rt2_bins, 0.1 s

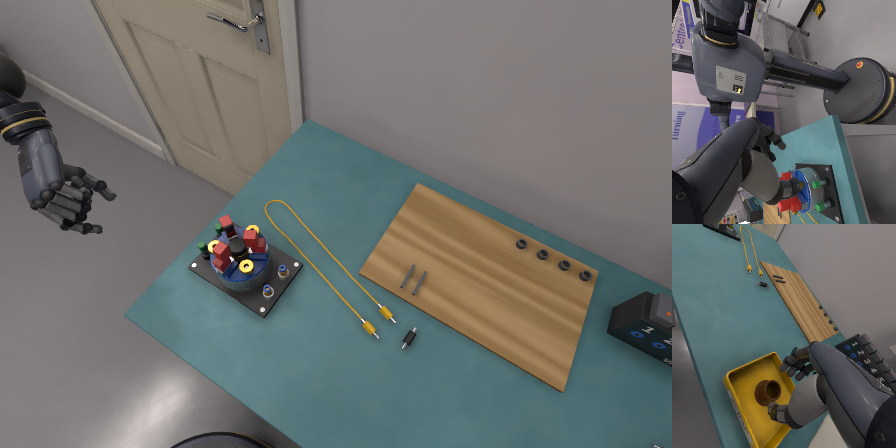R 238 -601 68, 0 0 -100, 97 26 0, 48, tips 15 15 124, 21 78 125, 4 79 126, -13 79 122, -28 81 109. L 523 175 183, 12 -56 -82, 98 20 0, 29, tips 15 -16 124, 15 -78 125, 6 -43 74, -10 -40 66, -21 -39 60. Camera 283 -260 703, 51 10 -86, 23 -97 2

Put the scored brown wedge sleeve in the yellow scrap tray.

0 128 128 148 128 128 128 125 128 128 128 128 128 128 128 128 128 128 128 128 128 128 128 128 128 128 128 128 128 177 128 128 128 128 128 128 128 128 128 128 128 128 128 128 128
